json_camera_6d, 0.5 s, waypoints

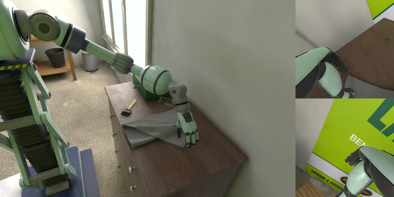R -378 -89 295, -2 82 57, 39 53 -75, 96, tips 15 -12 123, 21 106 124, 4 106 125, -13 107 122. L 155 185 749, -2 81 58, -41 -54 74, 43, tips 15 -18 125, 21 -76 125, 4 -76 125, -12 -76 122. Camera 609, 2 -82 -57
{"right": {"position": [-0.378, -0.089, 0.295], "rotation": [0.921, -0.207, 0.329, 0.389, 0.533, -0.752], "gripper": 0.096, "thumb": [0.015, -0.012, 0.123], "index": [0.021, 0.106, 0.124], "middle": [0.004, 0.106, 0.125], "ring": [-0.013, 0.107, 0.122]}, "left": {"position": [0.155, 0.185, 0.749], "rotation": [-0.910, 0.228, -0.346, -0.414, -0.537, 0.735], "gripper": 0.043, "thumb": [0.015, -0.018, 0.125], "index": [0.021, -0.076, 0.125], "middle": [0.004, -0.076, 0.125], "ring": [-0.012, -0.076, 0.122]}}

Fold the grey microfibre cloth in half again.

{"right": {"position": [-0.378, -0.089, 0.295], "rotation": [0.921, -0.208, 0.329, 0.389, 0.532, -0.752], "gripper": 0.096, "thumb": [0.015, -0.012, 0.123], "index": [0.021, 0.106, 0.124], "middle": [0.004, 0.106, 0.125], "ring": [-0.013, 0.107, 0.122]}, "left": {"position": [0.157, 0.197, 0.757], "rotation": [-0.913, 0.221, -0.344, -0.408, -0.536, 0.739], "gripper": 0.043, "thumb": [0.015, -0.017, 0.125], "index": [0.020, -0.076, 0.126], "middle": [0.004, -0.076, 0.125], "ring": [-0.012, -0.076, 0.122]}}
